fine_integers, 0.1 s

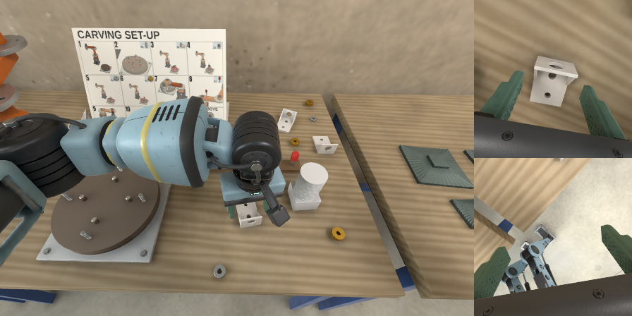R 252 -482 204, -1 0 -100, -58 -82 1, 110. L 418 -27 45, -1 0 -100, -19 98 0, 68. Base. Head 0 50. Camera 209 0 470, 64 0 -77, 0 -100 0
25248,-48160,20375,29917,-9482,-122,11000,41786,-2736,4520,3011,-31201,-2,6847,0,0,0,-6,8728

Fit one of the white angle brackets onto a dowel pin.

25244,-48177,20372,29917,-9483,-122,11000,41785,-2735,2420,3005,-31214,9,6847,-11,-7,-1,15,8730
